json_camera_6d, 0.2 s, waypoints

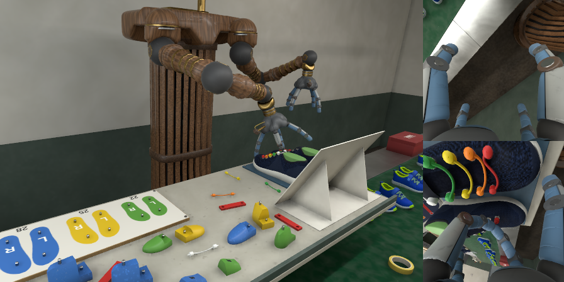R 341 34 1466, 38 88 28, 19 -37 91, 0, tips 0 -9 165, 131 0 169, 0 6 166, -131 0 168. L 544 -205 1824, -5 95 31, -79 15 -60, 195, tips 0 110 179, 110 0 179, 0 -110 179, -110 0 179. Base. Camera 557, 4 -95 -31
{"right": {"position": [0.341, 0.034, 1.466], "rotation": [-0.904, 0.296, 0.309, 0.191, -0.367, 0.910], "gripper": 0.000, "thumb": [0.000, -0.009, 0.165], "index": [0.131, 0.000, 0.169], "middle": [0.000, 0.006, 0.166], "ring": [-0.131, 0.000, 0.168]}, "left": {"position": [0.544, -0.205, 1.824], "rotation": [0.617, 0.269, -0.739, -0.785, 0.153, -0.600], "gripper": 0.195, "thumb": [0.000, 0.110, 0.179], "index": [0.110, 0.000, 0.179], "middle": [0.000, -0.110, 0.179], "ring": [-0.110, 0.000, 0.179]}, "base": [0.000, 0.000, 0.000]}

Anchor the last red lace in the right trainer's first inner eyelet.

{"right": {"position": [0.341, 0.034, 1.467], "rotation": [-0.904, 0.296, 0.308, 0.191, -0.367, 0.910], "gripper": 0.000, "thumb": [0.000, -0.003, 0.161], "index": [0.131, 0.000, 0.169], "middle": [0.000, -0.001, 0.162], "ring": [-0.130, 0.000, 0.169]}, "left": {"position": [0.544, -0.205, 1.824], "rotation": [0.617, 0.269, -0.739, -0.785, 0.154, -0.600], "gripper": 0.195, "thumb": [0.000, 0.110, 0.179], "index": [0.110, 0.000, 0.179], "middle": [0.000, -0.110, 0.179], "ring": [-0.110, 0.000, 0.179]}, "base": [0.000, 0.000, 0.000]}
